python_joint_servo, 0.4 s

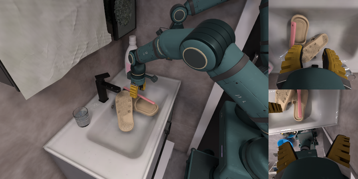R joints -2 14 6 106 -24 65 18, 490 -204 278, 0 0 -100, 0 -100 0, 87. L joints -19 52 3 80 -25 58 28, 604 -21 129, 0 1 -100, 16 99 1, 51. Torso joints 105. Camera 363 525 613, 34 -71 -62, -91 -42 -2
right.servo_j([-0.030, 0.240, 0.102, 1.850, -0.412, 1.135, 0.322])
right.gripper.move(0.087)
left.servo_j([-0.338, 0.915, 0.055, 1.396, -0.444, 1.016, 0.486])
left.gripper.move(0.051)
torso.move(0.105)

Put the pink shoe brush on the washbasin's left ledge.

left.servo_j([-0.411, 1.089, 0.065, 1.232, -0.444, 1.021, 0.507])
left.gripper.move(0.046)
